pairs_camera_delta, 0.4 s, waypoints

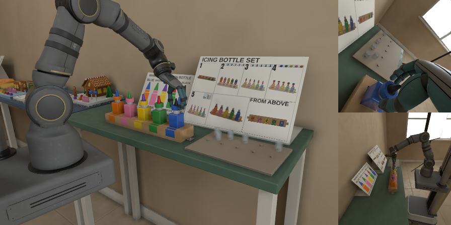R 25 -26 852, 4 96 28, 60 20 -77, 42, tips 13 12 104, 20 66 105, 5 67 105. Base. Camera 329, -4 -96 -28

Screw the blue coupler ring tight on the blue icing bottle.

position x=-2 y=+0 z=-1 rotation rx=-2.6 ry=-51.7 rz=-14.6 thumb thumb_x=+0 thumb_y=-1 thumb_z=+0 middle middle_x=+0 middle_y=+0 middle_z=+0 | base forward=+0 left=+0 turn_left=+0.0
